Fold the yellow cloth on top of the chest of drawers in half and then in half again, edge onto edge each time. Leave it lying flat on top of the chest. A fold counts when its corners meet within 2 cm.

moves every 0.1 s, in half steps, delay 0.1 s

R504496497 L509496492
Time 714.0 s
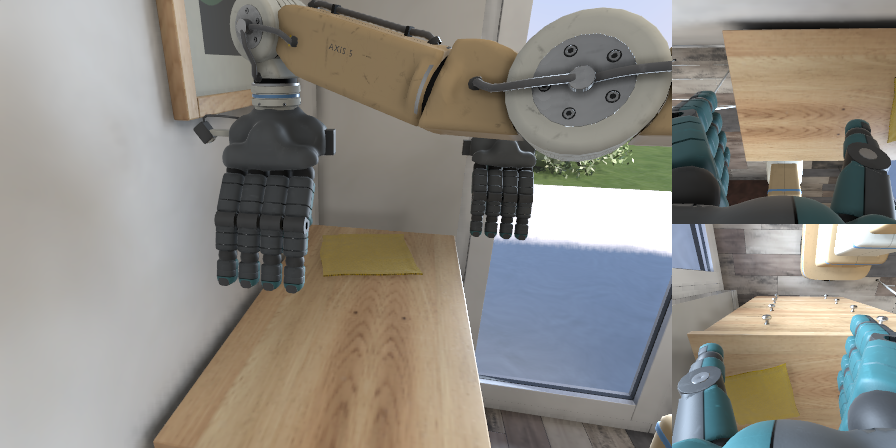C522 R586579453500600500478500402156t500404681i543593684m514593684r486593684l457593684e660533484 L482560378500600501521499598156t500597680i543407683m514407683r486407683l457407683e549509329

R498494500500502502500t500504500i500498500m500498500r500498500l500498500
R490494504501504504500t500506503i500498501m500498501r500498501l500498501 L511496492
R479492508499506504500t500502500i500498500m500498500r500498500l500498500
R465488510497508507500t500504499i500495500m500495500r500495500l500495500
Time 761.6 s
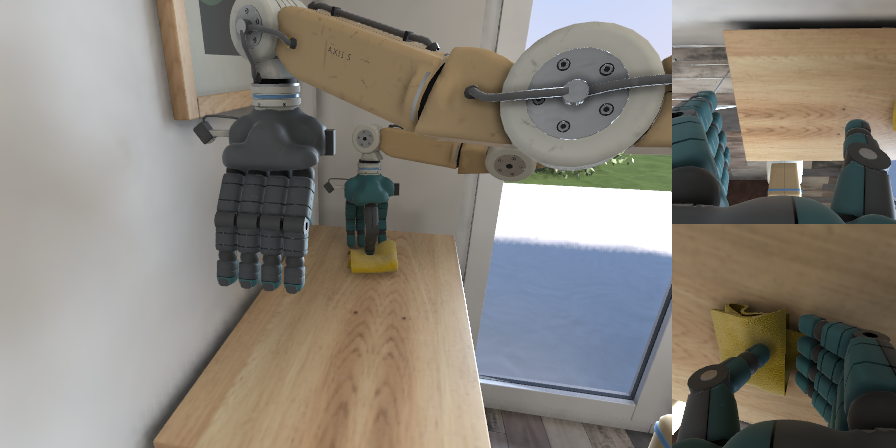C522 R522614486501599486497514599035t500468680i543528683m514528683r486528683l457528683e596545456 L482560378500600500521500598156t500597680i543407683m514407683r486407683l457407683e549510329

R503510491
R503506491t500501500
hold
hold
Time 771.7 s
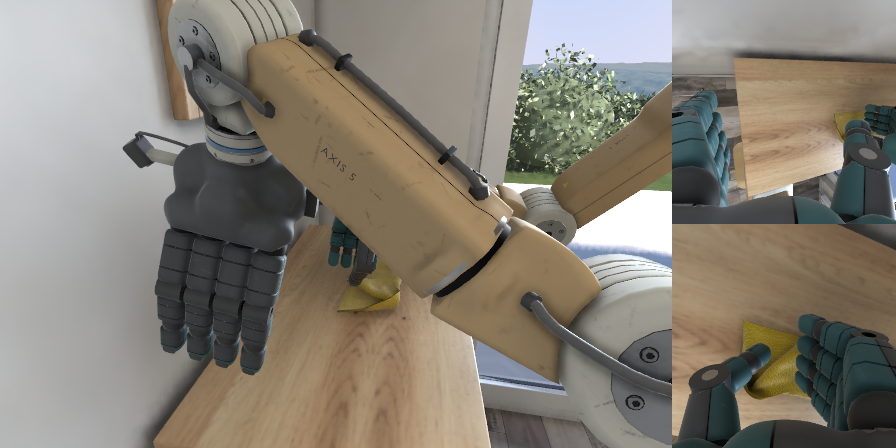C522 R510603438480597509493489599033t500469681i543528684m514528684r486528684l457528684e600572424 L473561356487592536521467592156t500597680i543407683m514407683r486407683l457407683e547542297

R491438613496490499500 L507494566480500489500
R495430611496494501500 L518494560476502492500
R496422606496496503500 L528496554474502492500
R499418600497498505500 L536494544472502493500
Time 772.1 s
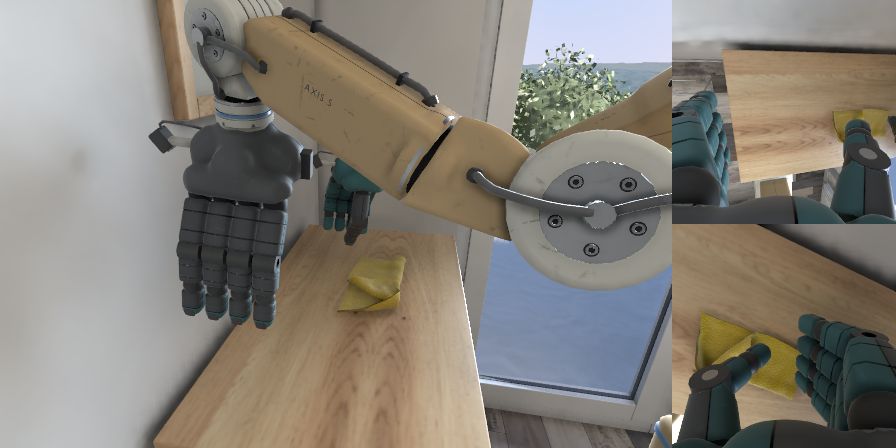C522 R508591463480598504486493599033t500469681i543528684m514528684r486528684l457528684e598557446 L474561370495598520520481596156t500597680i543407683m514407683r486407683l457407683e545526314

R502416593497502505500 L540494534473504495500
R504434568497502505500 L538494518479504498500
R505454542 L529496505488502500500
R503474516500502502500 L519496495
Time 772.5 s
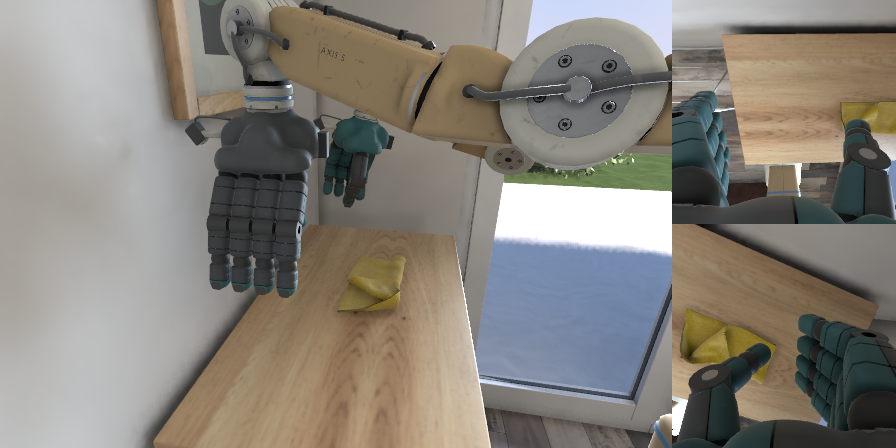C522 R507576481478597500486497599033t500469681i543528684m514528684r486528684l457528684e597542459 L480560378500600502521498598156t500597680i543407683m514407683r486407683l457407683e548510327

L514496489500500500500
hold
L513498492500500500500
hold
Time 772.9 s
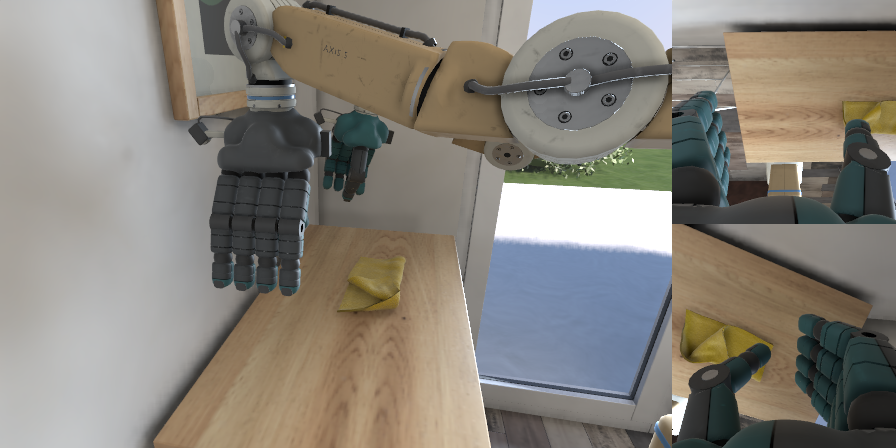C522 R507574482477597501487496599033t500469681i543528684m514528684r486528684l457528684e597540460 L480561377500600501521499598156t500597680i543407683m514407683r486407683l457407683e549509329

R506496499
hold
R503486495e486482492 L514486489e501464506
R501468496e484464491 L512470488e501446506
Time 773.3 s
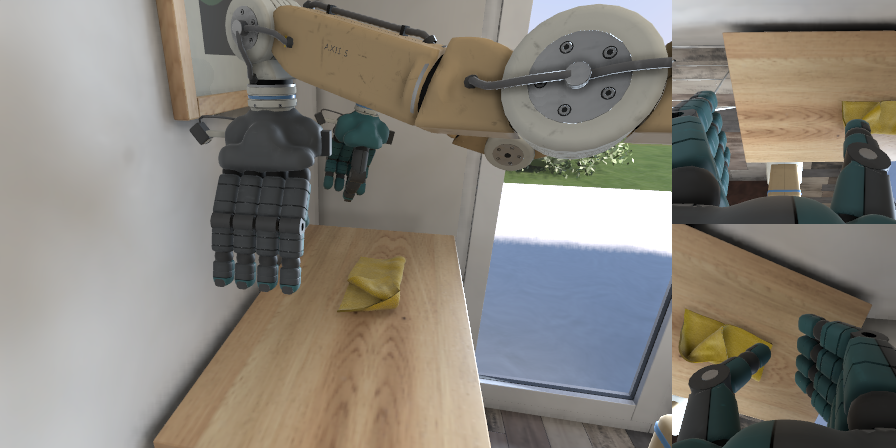C522 R508574483477597501487496599033t500469681i543528684m514528684r486528684l457528684e597540460 L480560378500600501521499598156t500597680i543407683m514407683r486407683l457407683e549508329

R501452496e484450493 L512454490e501432506
R506448497e484446493 L516450489e503430508
R506452497e486448492 L517452491e503430508
R504462497e486454490 L517464491e503438508
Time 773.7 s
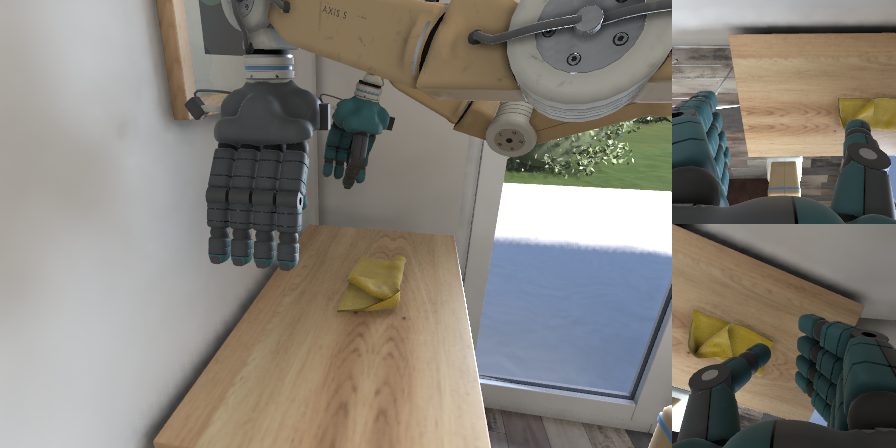C522 R507565482477597501487496599033t500469681i543528684m514528684r486528684l457528684e597533460 L480551378500600501521499598156t500597680i543407683m514407683r486407683l457407683e549500329

R503480495 L514482489
hold
hold
hold
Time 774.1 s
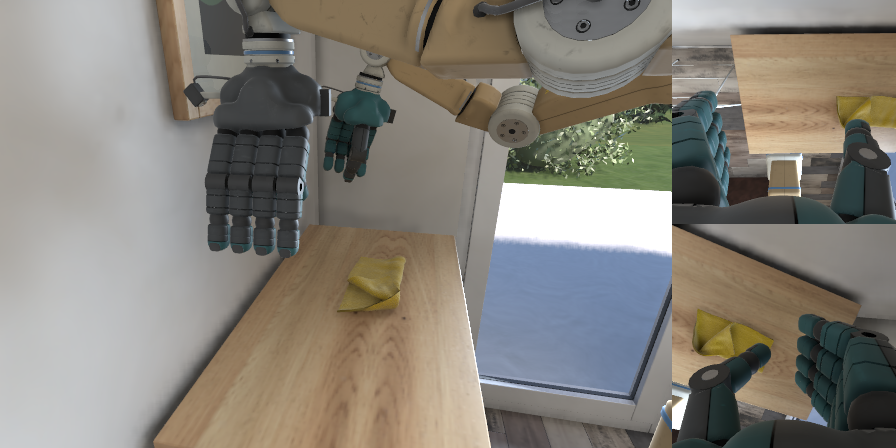C522 R507562482477597501487496599033t500469681i543528684m514528684r486528684l457528684e597528460 L480548378500600501521499598156t500597680i543407683m514407683r486407683l457407683e549495329

R504492497
R504494497t500501500i500499500m500499500r500499500l500499500
R506506489500504500500 L516496489
R508524476500510498500
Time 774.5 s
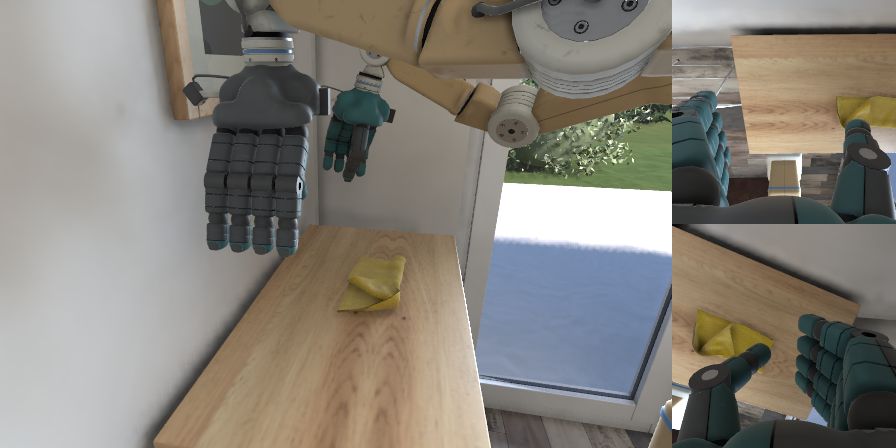C522 R507562482477597501487496599033t500469681i543528684m514528684r486528684l457528684e597528460 L480548378500600501521499598156t500597680i543407683m514407683r486407683l457407683e549495329

R514550455497522496500
R521574435495532493500
R527586422495538493500
R532588415495542493500
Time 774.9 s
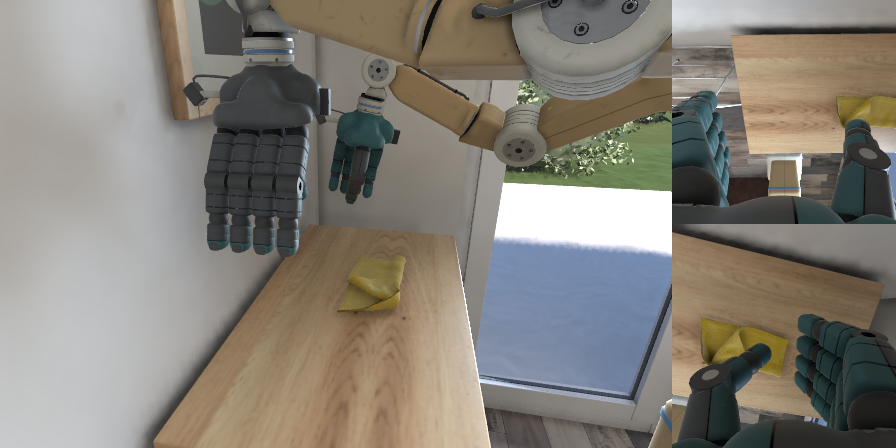C522 R511575472481598502506499600032t500469681i543527684m514527684r486527684l457527684e599537455 L480548378500600501521499598156t500597680i543407683m514407683r486407683l457407683e549495329

R540584412493544495500
R543578411493546495500
R548572413491548495500
R548562416491548497500
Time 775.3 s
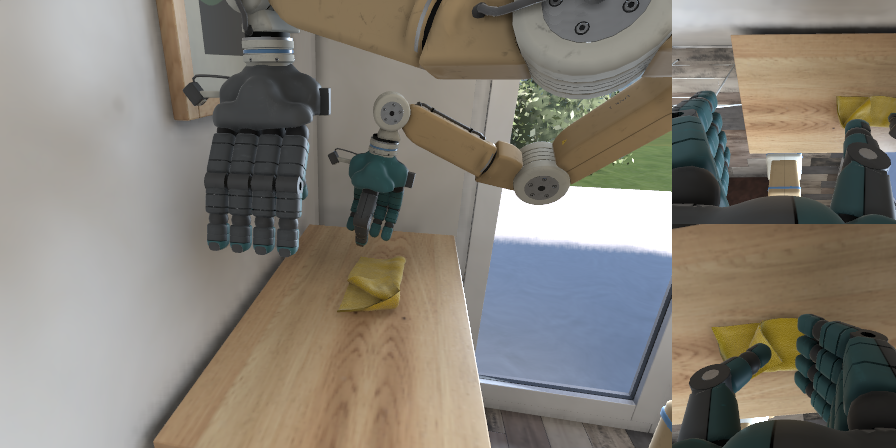C522 R519594453486599504539502592032t500469681i543527684m514527684r486527684l457527684e605554443 L480548378500600501521499598156t500597680i543407683m514407683r486407683l457407683e549495329

R540544436492538499500
R525526459494524499500
R511510482498510498500
R503500493
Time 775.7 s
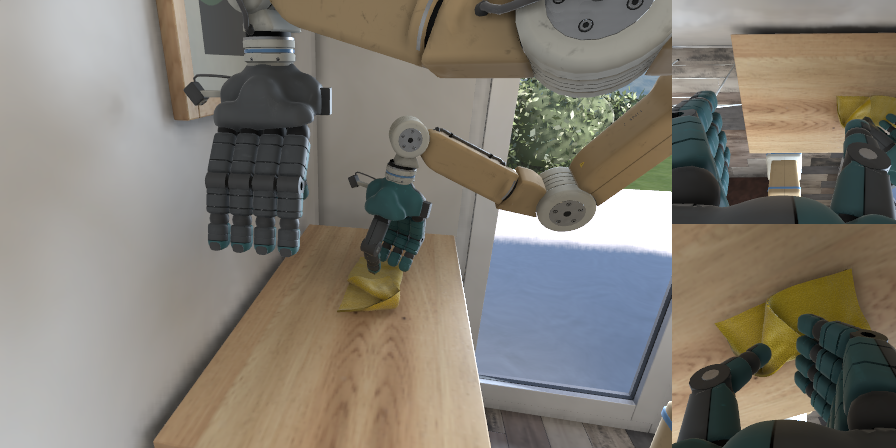C522 R526603442487599503561506579032t500469681i543527684m514527684r486527684l457527684e613564432 L481548378500600501521499598156t500597680i543407683m514407683r486407683l457407683e549495329

R502496498
hold
R504494497500500500500
hold
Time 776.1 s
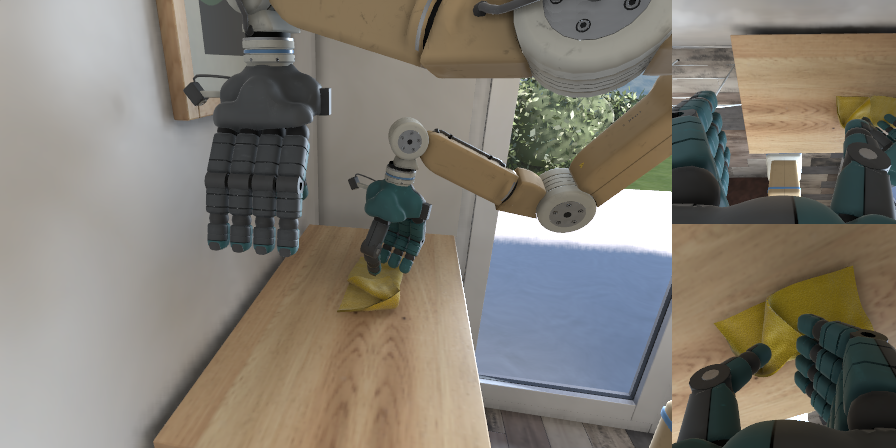C522 R526603442487599503561506579032t500469681i543527684m514527684r486527684l457527684e613565432 L480548378500600501521499598156t500597680i543407683m514407683r486407683l457407683e549495329

R499500496501500496500
R493514495502500486500
R491530493502502477500
R497544492502500477500
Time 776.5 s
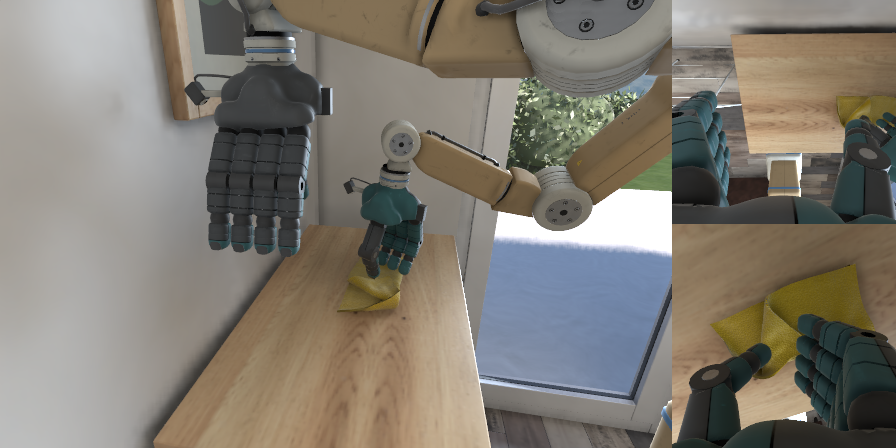C522 R525606441494600503562501579032t500469681i543527684m514527684r486527684l457527684e609563430 L481548378500600501521499598156t500597680i543407683m514407683r486407683l457407683e549495329

R505546491503500483500
R505532495
R502514498500500502500
hold
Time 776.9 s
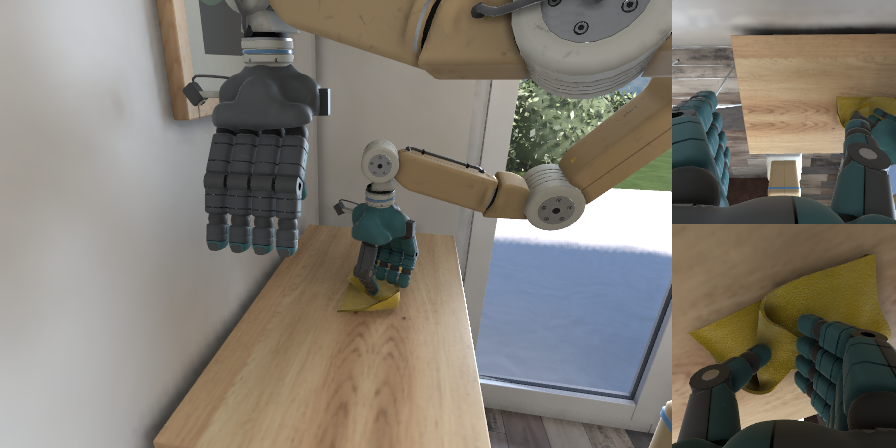C522 R525614440505600504561494579031t500470681i543527684m514527684r486527684l457527684e604561426 L480548378500600501521499598156t500597680i543407683m514407683r486407683l457407683e549495329

hold
hold
hold
R501500496t500501500i500499500m500499500r500499500l500499500
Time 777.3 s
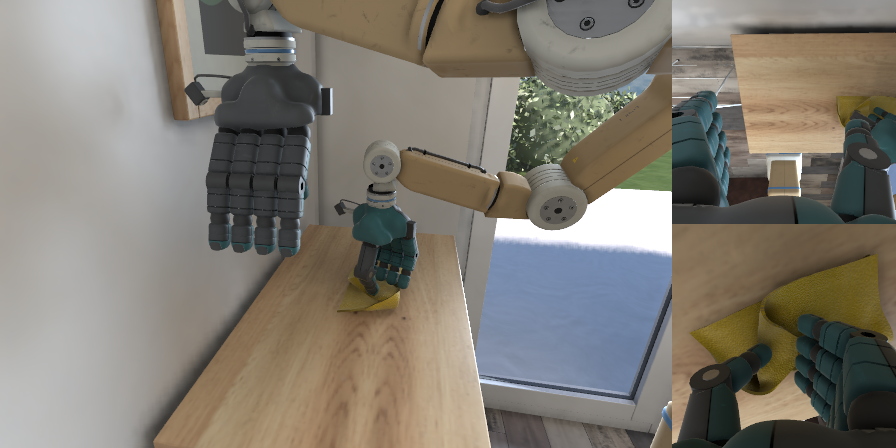C522 R525615440504600504561495579031t500470680i543527684m514527684r486527684l457527684e604561427 L481548378500600501521499598156t500597680i543407683m514407683r486407683l457407683e549495329

R499500494t500508498i500496499m500496499r500496499l500496499
R499500492t500516495i500492498m500492498r500492498l500492498
R499500492t500521492i500489497m500489497r500489497l500489497
R499500492t500518493i500491497m500491497r500491497l500491497
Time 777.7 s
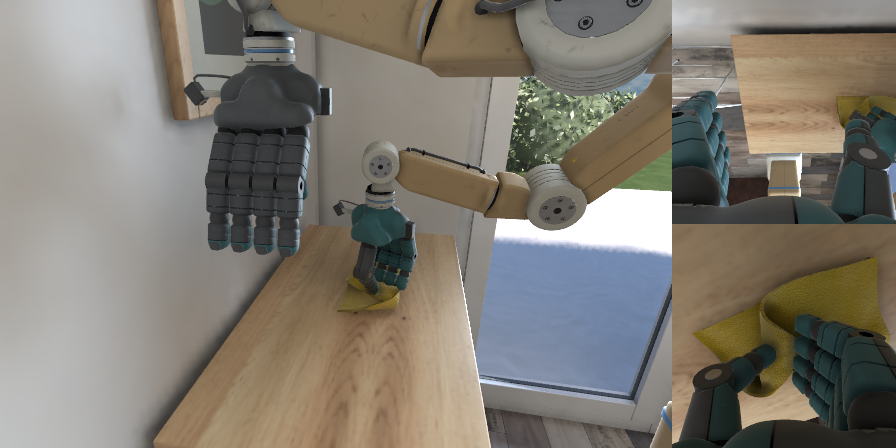C522 R524615440504600504561495579018t500479678i543522683m514522683r486522683l457522683e603561426 L481548378500600501521499598156t500597680i543407683m514407683r486407683l457407683e549495329

R499498492t500513495i500493498m500493498r500493498l500493498
R499498492t500509497i500494499m500494499r500494499l500494499
R501496492
R501496492t500509497
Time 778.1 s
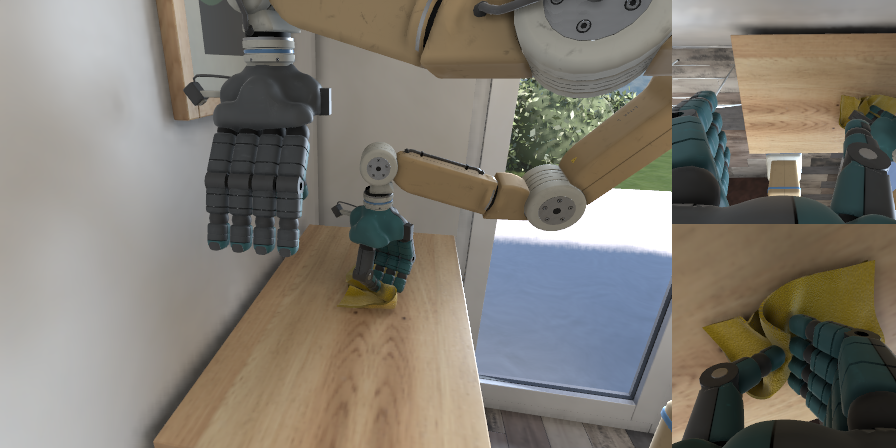C522 R523615439504600504561494579003t500488675i543517682m514517682r486517682l457516682e603561425 L480548378500600501521499598156t500597680i543407683m514407683r486407683l457407683e549495329

Ri500494499m500494499r500494499l500494499
Rt500510496
Ri500494498m500494498r500494498l500494498
Rt500511496i500494498m500494498r500494498l500494498
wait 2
R501492496502500500500i500493498m500493498r500493498l500493498
R499484492504500497500
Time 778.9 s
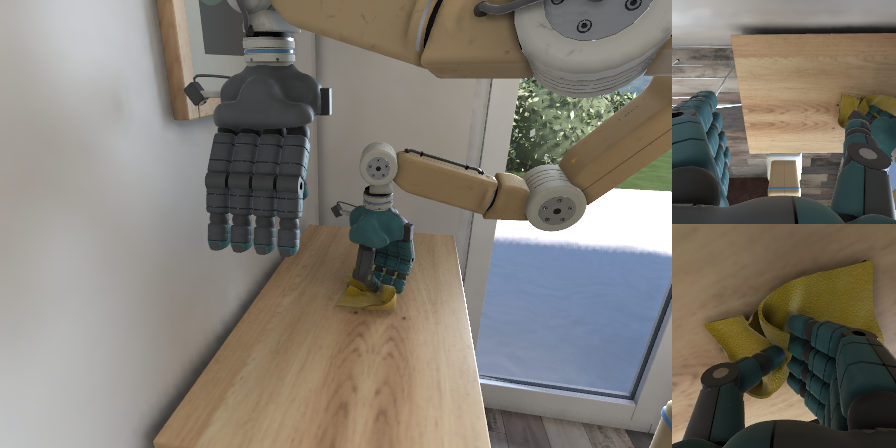C522 R523615438504600504561494579002t500488676i543516682m514516682r486516682l457516682e602561425 L481548378500600501521499598156t500597680i543407683m514407683r486407683l457407683e549495329

R490474488507500495500t500512496
R485468486513500492500
R485474484513500492500t500512495
R489484486509500492500i500492497m500492497r500492497l500492497
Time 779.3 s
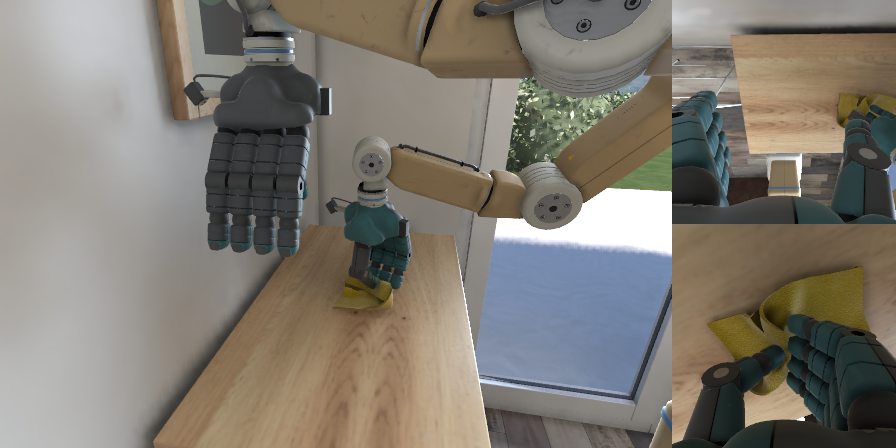C522 R521611437508599510561488578001t500488676i543515683m514515683r486515683l457515683e598559421 L480548378500600501521499598156t500597680i543407683m514407683r486407683l457407683e549495329

R497490492t500512494
R502492498502500500500
hold
R504496497t500512495
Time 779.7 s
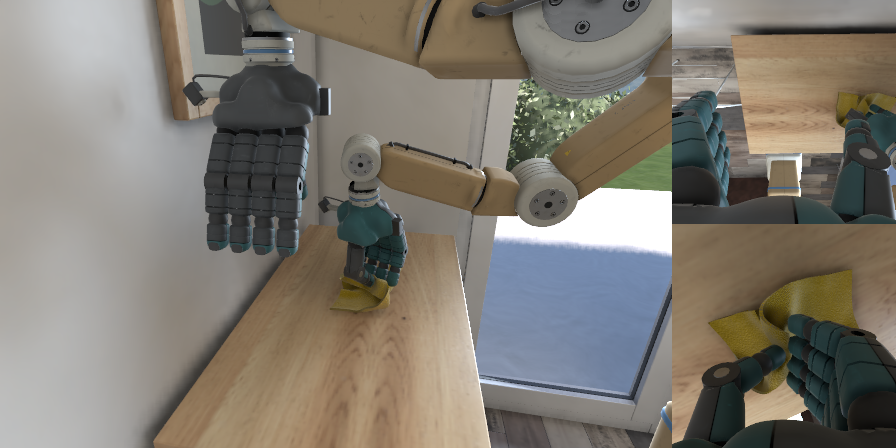C522 R519609435511598514561482578001t500488676i543515683m514515683r486515683l457515683e594556419 L480548378500600501521499598156t500597680i543407683m514407683r486407683l457407683e549495329

hold
hold
R501496496
R501496494
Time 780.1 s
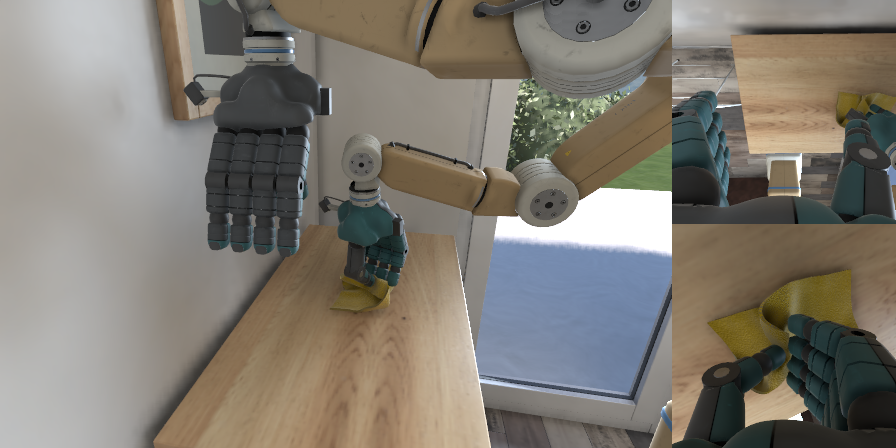C522 R519609435511598514561483578001t500488676i543515683m514515683r486515683l457515683e594556419 L480548378500600501521499598156t500597680i543407683m514407683r486407683l457407683e549495329

hold
hold
hold
R499500496507500495500
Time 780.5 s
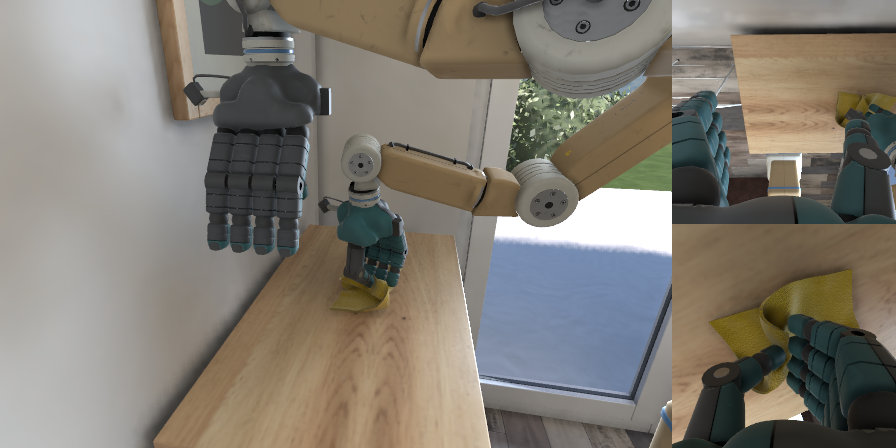C522 R519609435511598514561483578001t500488676i543515683m514515683r486515683l457515683e594556418 L480548378500600501521499598156t500597680i543407683m514407683r486407683l457407683e549495329

R497502492513500492500
R496502490511500492500t500507497i500496498m500496498r500496498l500496498
R498502490507500495500t500497502i500501500m500501500r500501500l500501500
R497500492t500486504i500509501m500509501r500508501l500509501
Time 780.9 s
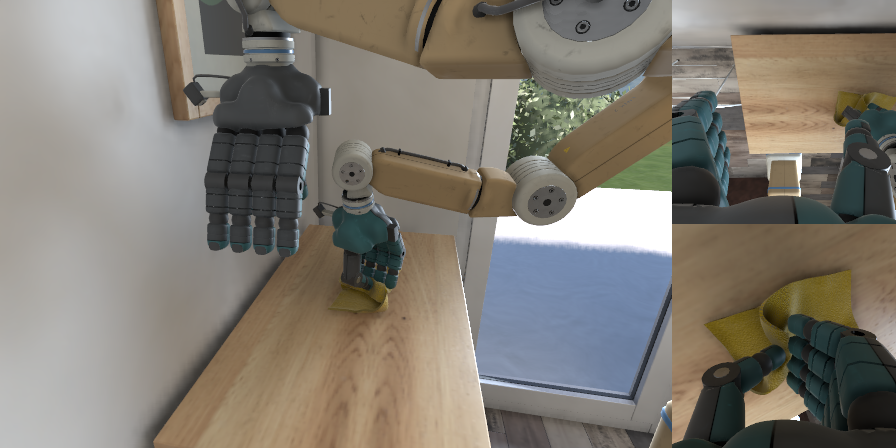C522 R518611434516597520559474576002t500488676i543516683m514516683r486516683l457516683e591554415 L480548378500600501521499598156t500597680i543407683m514407683r486407683l457407683e549495329

R495498493498500502500t500488504i500504501m500504501r500504501l500504501
R490498488493500507500t500483503i500508500m500509500r500509500l500508500
R482496481488500510500t500493501i500502500m500502500r500502500l500502500
R473498474482500513500t500492500i500506500m500506500r500506500l500506500
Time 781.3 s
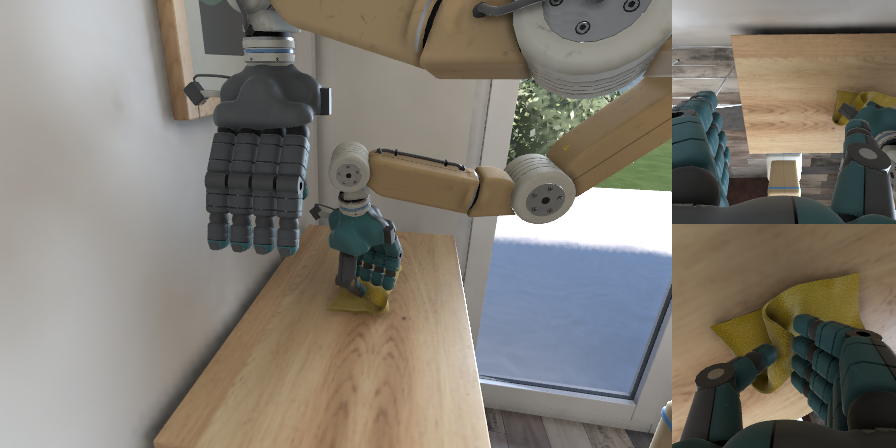C522 R516611432514598517560478577022t500475680i543523683m514523683r486523683l457523683e590553415 L480548378500600501521499598156t500597680i543407683m514407683r486407683l457407683e549495329

R462498468479500518500t500497500i500502500m500502500r500502500l500502500
R455496463477500520500t500493500i500507500m500507500r500507500l500507500
R453488462475498523500t500497500i500502500m500502500r500502500l500502500
R460464470477498520500t500493500i500507500m500507500r500508500l500507500
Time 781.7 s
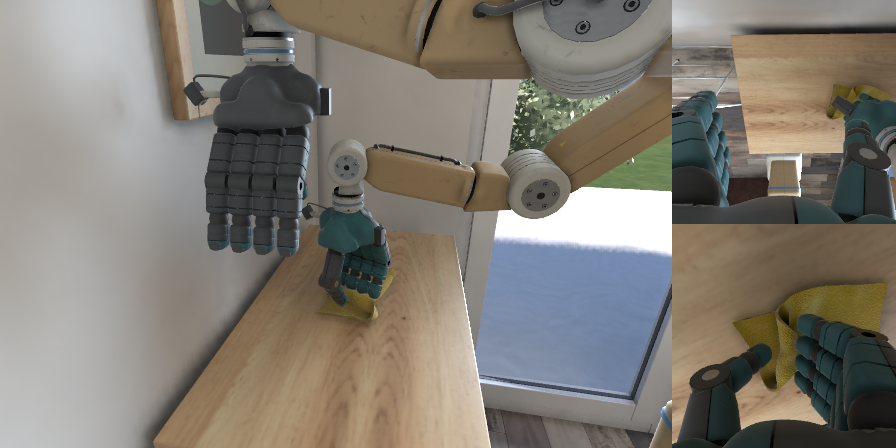C522 R506612425501600502562498579033t500469680i543528684m514528684r486528684l457528684e589552417 L480548378500600501521499598156t500597680i543407683m514407683r486407683l457407683e549495329

R472436491483494517500t500492500i500507500m500507500r500509500l500507500
R483416531493480516500i500507500m500507500r500507500l500507500
R498412569502462514500
R510418594512450512500
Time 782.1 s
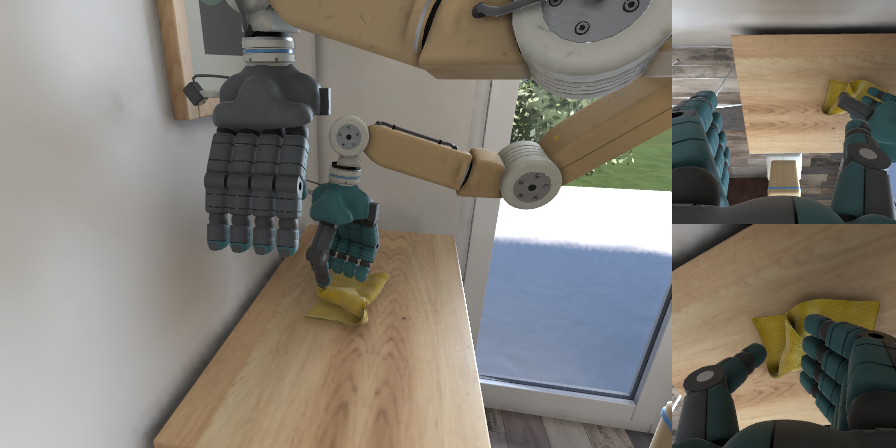C522 R500598428490599492552512584047t500462680i543536684m514536684r486536684l457536684e588549423 L480548378500600501521499598156t500597680i543407683m514407683r486407683l457407683e549495329

R517428600518446509500
R524434603523442506500
R528436601525442502500
R530442590524446500500
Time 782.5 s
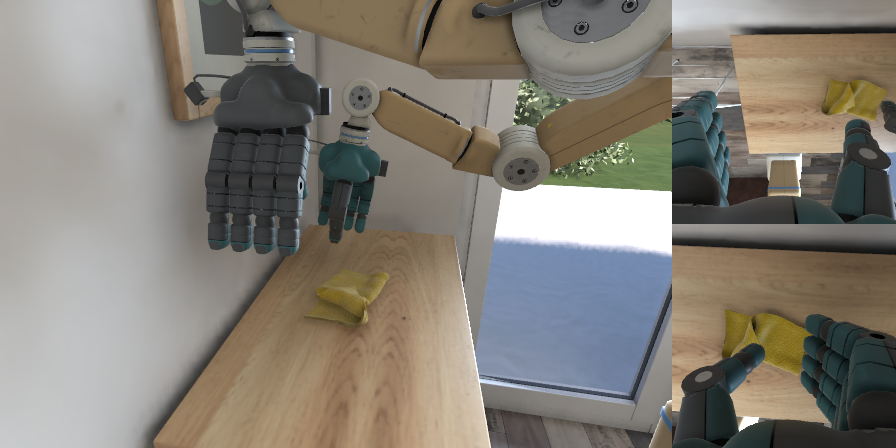C522 R503584450485599500512502599050t500461680i543536684m514536684r486536684l457536684e591545437 L480548378500600501521499598156t500597680i543407683m514407683r486407683l457407683e549495329

R525452573520456499500
R517472542512476498500
R506488511506492499500
R504496497
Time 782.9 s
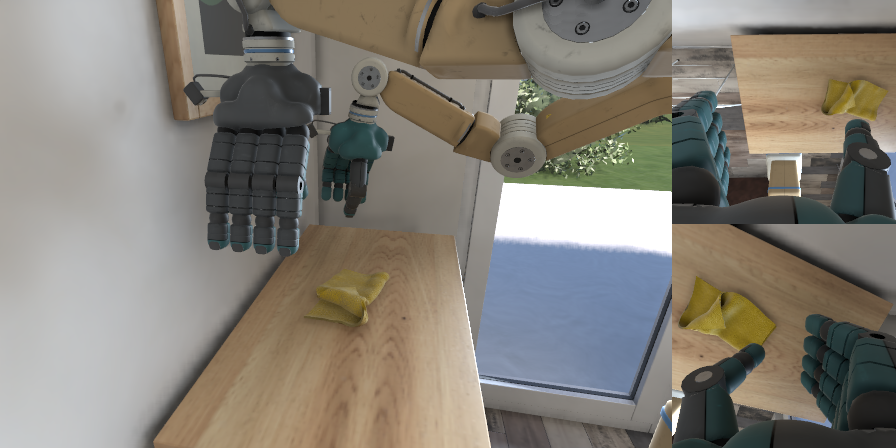C522 R507576464485599507485490598050t500461680i543537684m514537684r486537684l457537684e594541446 L480548378500600501521499598156t500597680i543407683m514407683r486407683l457407683e549495329

hold
R503498495498504500500t500499500i500501500m500501500r500501500l500501500
R501506484493510505500
R499516470486518511500t500498500i500502500m500502500r500502500l500502500
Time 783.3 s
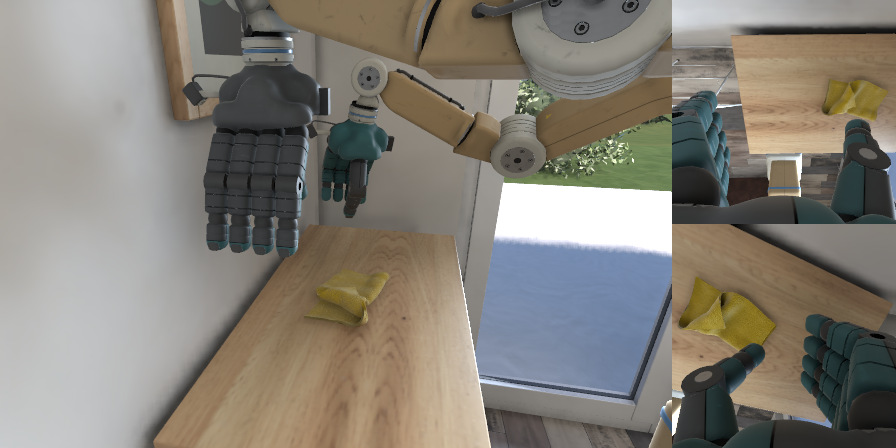C522 R507576463485599507487491599050t500461680i543537684m514537684r486537684l457537684e594541446 L480548378500600501521499598156t500597680i543407683m514407683r486407683l457407683e549495329

R497528450472532515500t500498500
R499538433460544517500t500497500i500502500m500502500r500502500l500502500
R501544427454548514500i500502500m500502500r500502500l500502500
R501548427449550513500t500497500
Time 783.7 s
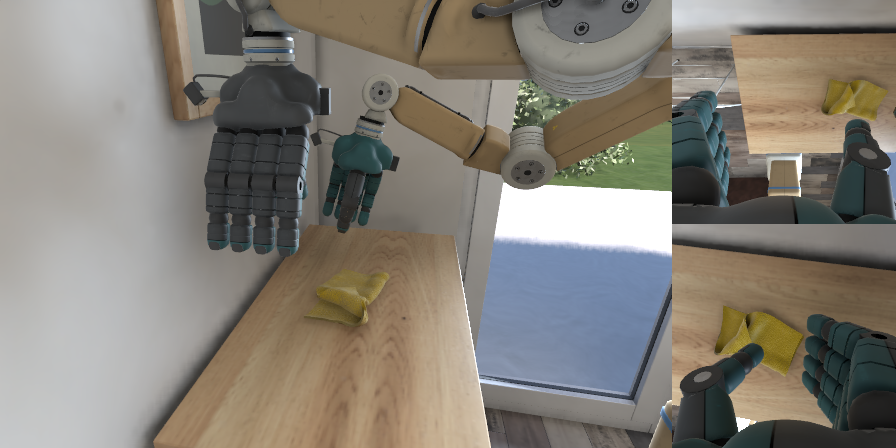C522 R506584452474596491513513598054t500459680i543539684m514539684r486539684l457539684e599547446 L480548378500600501521499598156t500597680i543407683m514407683r486407683l457407683e549495329

R496550432448548515500t500497500i500502500m500502500r500502500l500502500
R491556439452542514500i500502500m500502500r500502500l500502500
R488566455471526509500t500497500i500503500m500503500r500503500l500503500
R489574473489510504500
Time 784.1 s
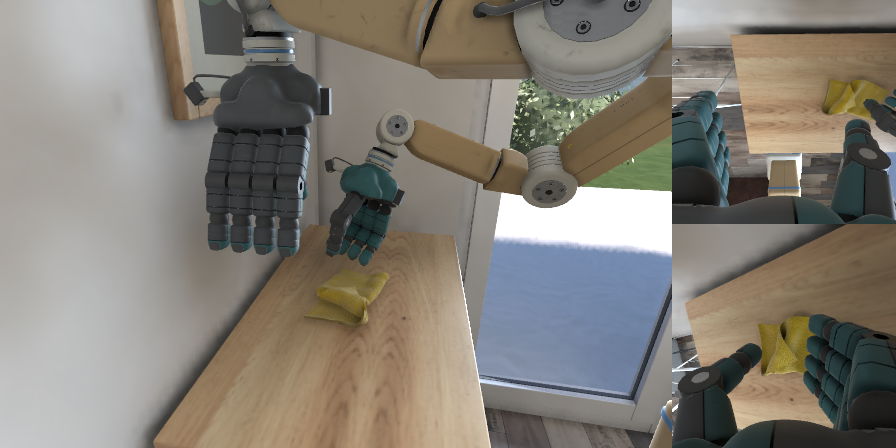C522 R504596438459586470541547579058t500456680i543541684m514541684r486541684l457541684e610556444 L481548378500600501521499598156t500597680i543407683m514407683r486407683l457407683e549495329

R493554481t500497500i500502500m500502500r500502500l500502500
R496528489t500498500
R499508492
hold
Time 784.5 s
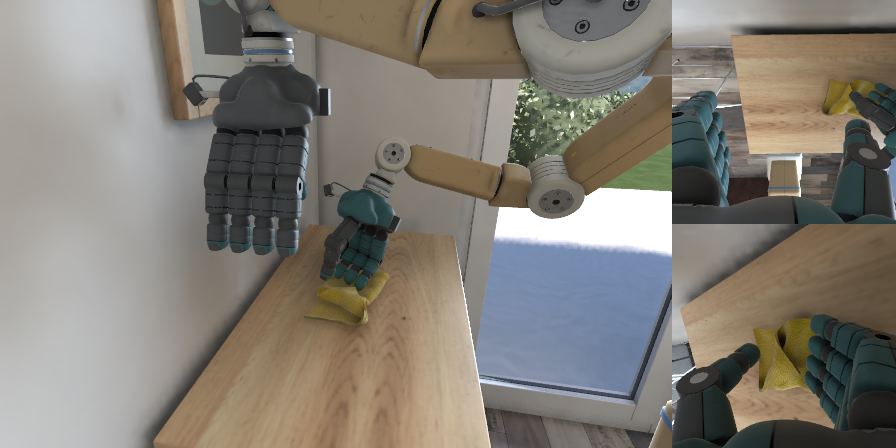C522 R502607435457585469542549577062t500454680i543543684m514543684r486543684l457543684e611560439 L480548378500600501521499598156t500597680i543407683m514407683r486407683l457407683e549495329

hold
hold
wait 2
R502494498
hold
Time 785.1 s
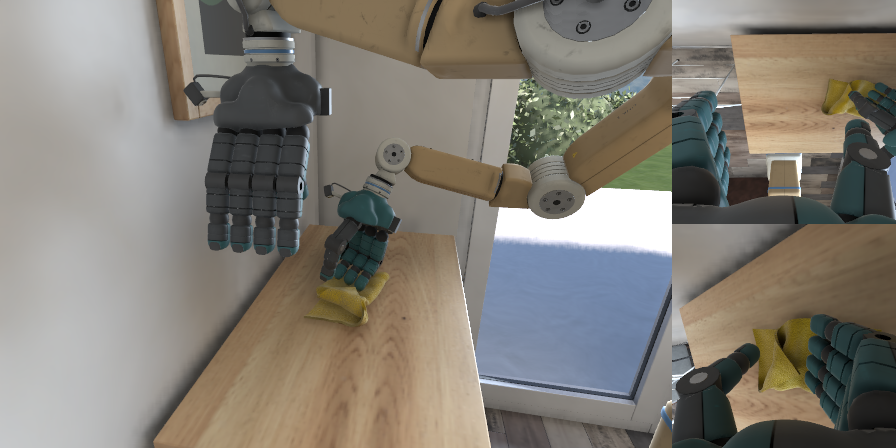C522 R502607435457585469541549577063t500454680i543543684m514543684r486543684l457543684e611560439 L480548378500600501521499598156t500597680i543407683m514407683r486407683l457407683e549495329

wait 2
R499498492
R493500485
R486500476
R482496469
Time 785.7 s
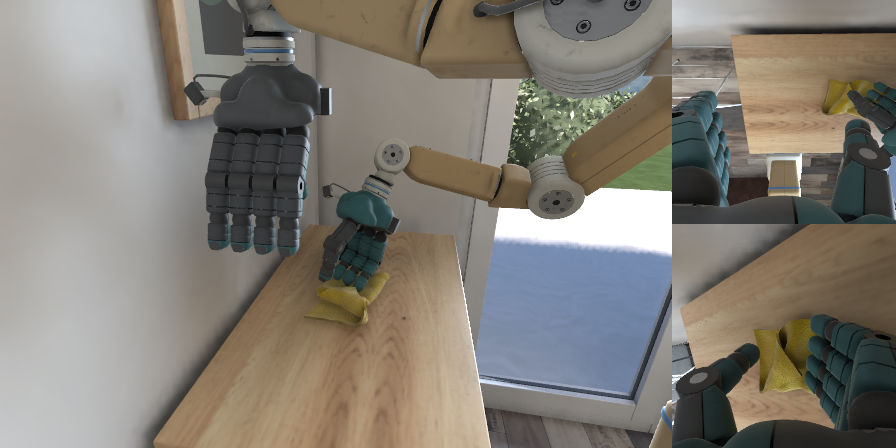C522 R501607434457585469541549577063t500454680i543543684m514543684r486543684l457543684e610560438 L480548378500600501521499598156t500597680i543407683m514407683r486407683l457407683e549495329

R482484465
R479472463
R476460457
R471458452
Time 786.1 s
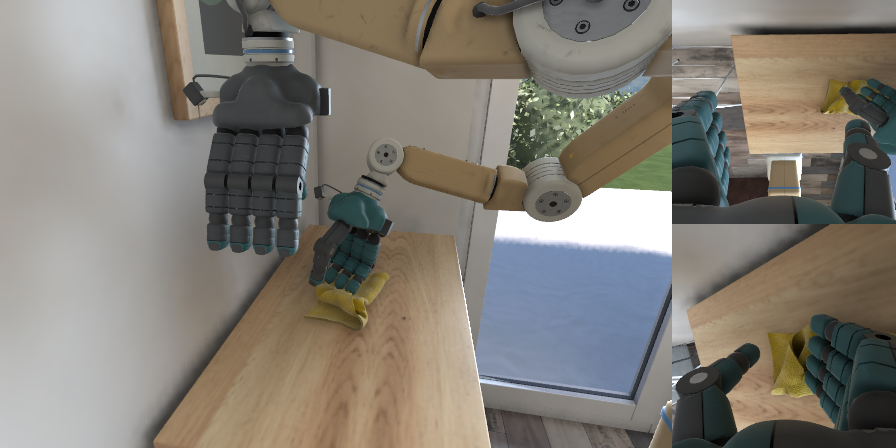C522 R496605427457585469541549577063t500454680i543543684m514543684r486543684l457543684e606560434 L480548378500600501521499598156t500597680i543407683m514407683r486407683l457407683e549495329

R461470440
R455490431
R455498427
R463494439
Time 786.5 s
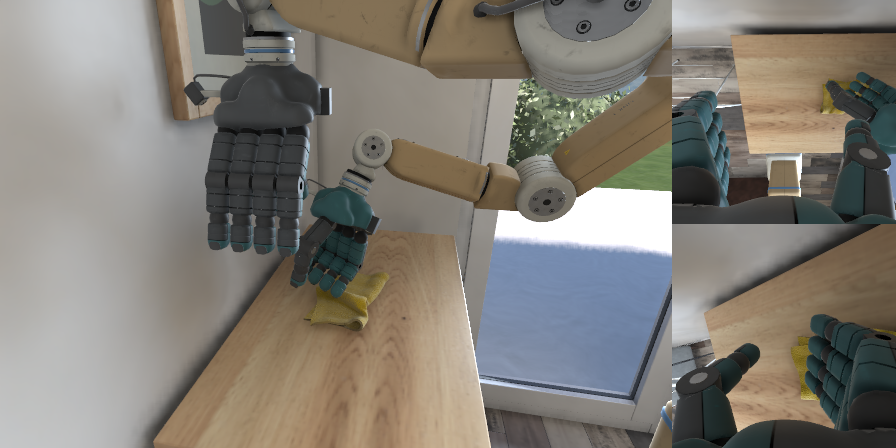C522 R487600415457585469541549577063t500454680i543543684m514543684r486543684l457543684e597557426 L480548378500600501521499598156t500597680i543407683m514407683r486407683l457407683e549495329

R491472471505498495500
R522448508508494486500
R541448548511490484500 L517496493
R549464575515486483500
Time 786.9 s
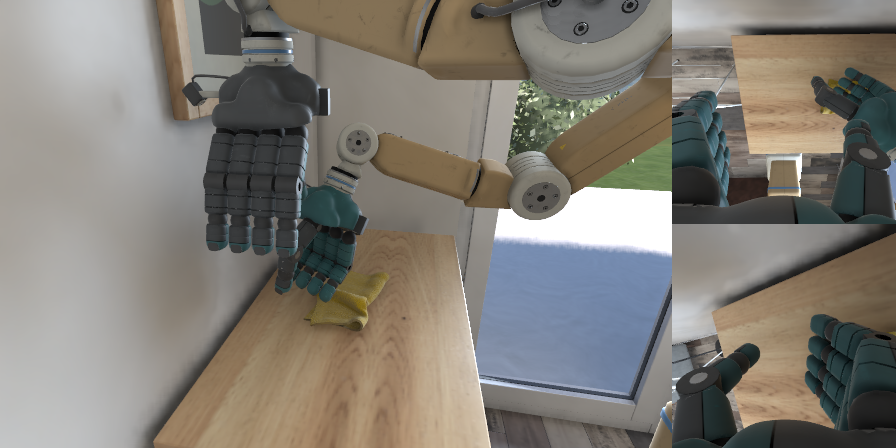C522 R484595409462588471542544579063t500454680i543543684m514543684r486543684l457543684e591553421 L480548378500600501521499598156t500597680i543407683m514407683r486407683l457407683e549495329

R550476587515486483500
R544476590516486485500
R542474588516484489500
R544472588515482491500
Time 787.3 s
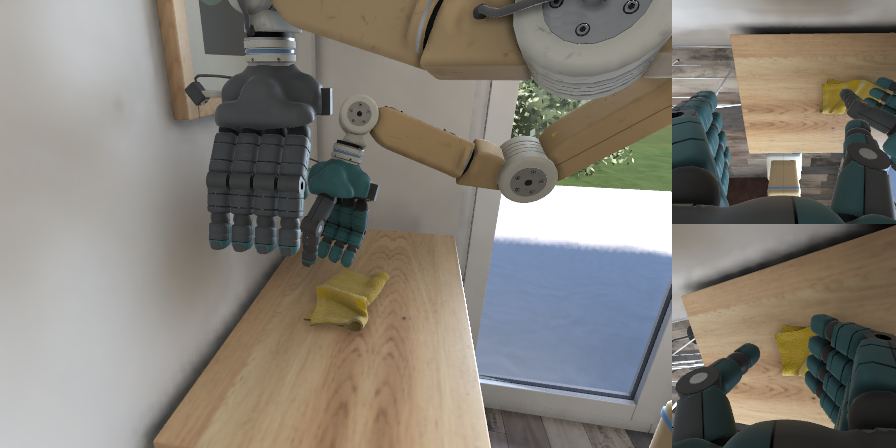C522 R494589427475594478538530587063t500454680i543543684m514543684r486543684l457543684e591548431 L481548378500600501521499598156t500597680i543407683m514407683r486407683l457407683e549495329

R546470589515482491500
R546470589515482491500 L514496489
R545470586515482493500
R542470580513482494500
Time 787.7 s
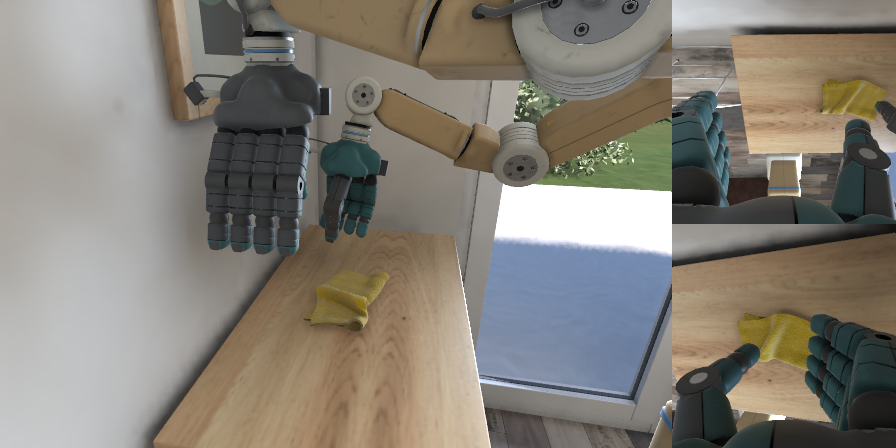C522 R503584446483598486527519594063t500454680i543543684m514543684r486543684l457543684e593543442 L480548378500600501521499598156t500597680i543407683m514407683r486407683l457407683e549495329

R533476559509484494500
R523482539507490495500
R513490514504496497500
R506492501502498500500
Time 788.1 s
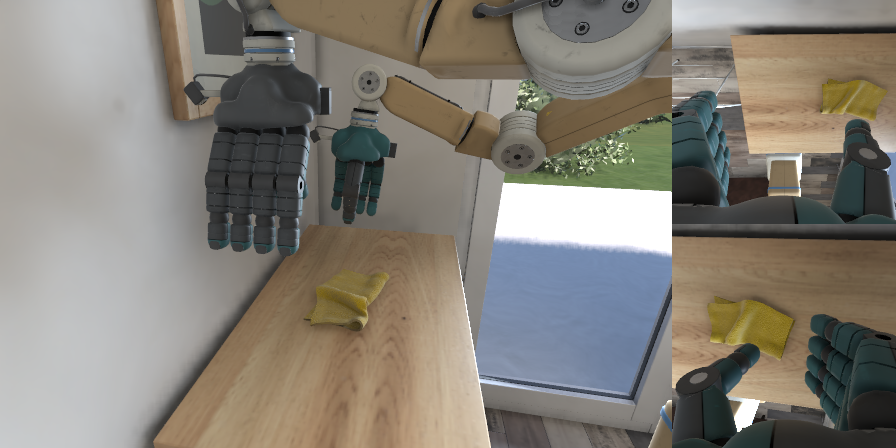C522 R510580461489599491517511598063t500454680i543543684m514543684r486543684l457543684e595539449 L480548378500600501521499598156t500597680i543407683m514407683r486407683l457407683e549495329

hold
hold
hold
hold
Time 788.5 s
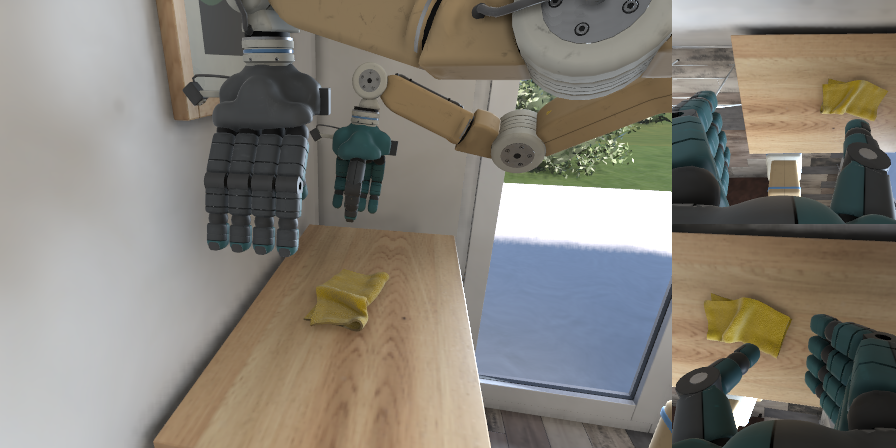C522 R510579461489599492516510598063t500454680i543543684m514543684r486543684l457543684e595539450 L480548378500600501521499598156t500597680i543407683m514407683r486407683l457407683e549495329

hold
R503496495
hold
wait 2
R498500488502506500500t500497500i500503500m500503500r500503500l500503500 Lt500497500i500503500m500503500r500503500l500503500
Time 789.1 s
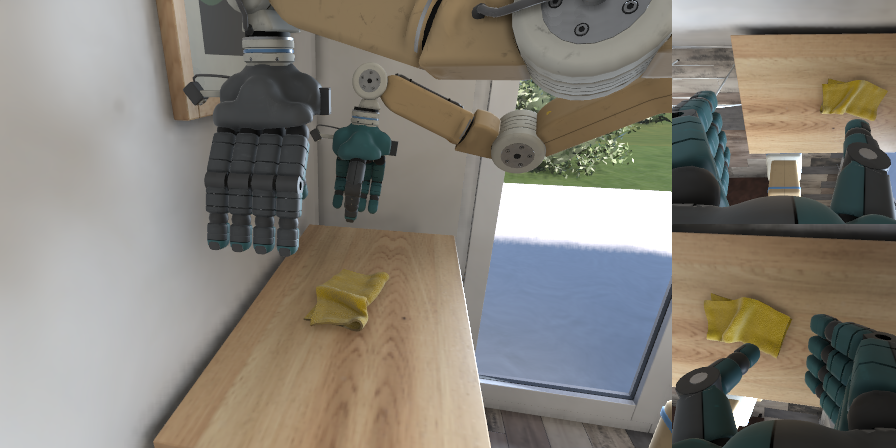C522 R511579461489599492516510598063t500454680i543543684m514543684r486543684l457543684e596539450 L480548378500600501521499598156t500597680i543407683m514407683r486407683l457407683e549495329

R492504477504514499500 Lt500497502i500501501m500501501r500501501l500501501
R481510463504524497500t500494500i500506500m500506500r500506500l500506500 L514498489t500490505i500504502m500504502r500504502l500504502
R476514453505530495500t500497500i500502500m500502500r500502500l500502500 Lt500496500i500504500m500504500r500504500l500504500
R474518446505532495500t500493500i500506500m500506500r500506500l500506500 Lt500491498i500510499m500510499r500510499l500510499
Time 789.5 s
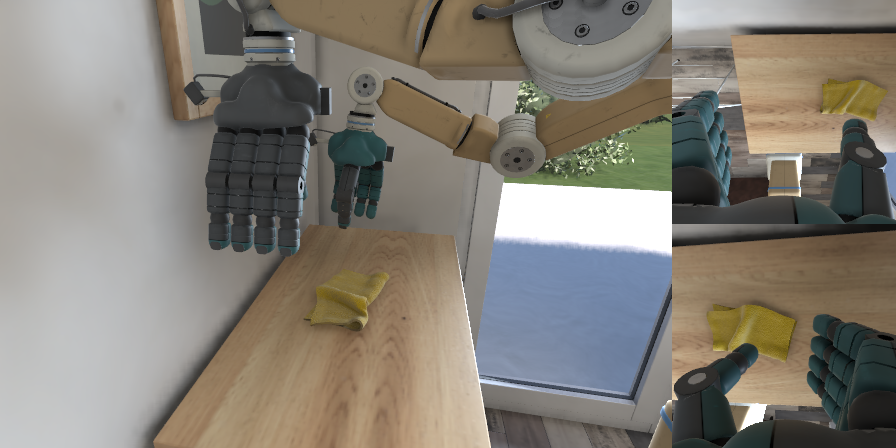C522 R507582456490599495529508595070t500451680i543547684m514547684r486547684l457547684e593540446 L481548378500600501521499598156t500592683i543409685m514409685r486409685l457409685e549496329

R476520443508534497500t500497500i500502500m500502500r500502500l500502500 Lt500497500i500499500m500499500r500499500l500499500
R478520445508534497500t500492500i500507500m500507500r500507500l500507500 Lt500491502i500502501m500502501r500502501l500502501
R480522443508532497500t500497500i500502500m500502500r500502500l500502500 Lt500502498i500503499m500503499r500503499l500503499
R484524444508530497500t500493500i500507500m500507500r500507500l500507500 Lt500497498i500509499m500509499r500509499l500509499
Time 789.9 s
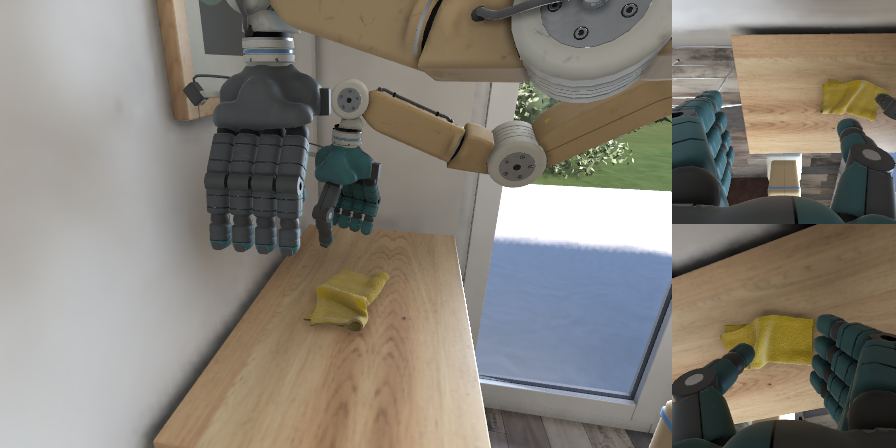C522 R501587445493600502552502585080t500446680i543552684m514552684r486552684l457552684e587542434 L480548378500600501521499598146t500585683i543414685m514414685r486414685l457414685e549496329

R488528441508530497500t500497500i500502500m500502500r500502500l500502500 Lt500495497i500508499m500508499r500508499l500508499
R491532447508528497500t500492500i500507500m500507500r500507500l500507500 Lt500493498i500510499m500510499r500510499l500510499
R495540450507524495500t500497500i500502500m500502500r500502500l500502500 Lt500491499i500511500m500511500r500511500l500511500
R501546459507516495500t500493500i500507500m500507500r500507500l500507500 Lt500490500i500511500m500511500r500511500l500511500
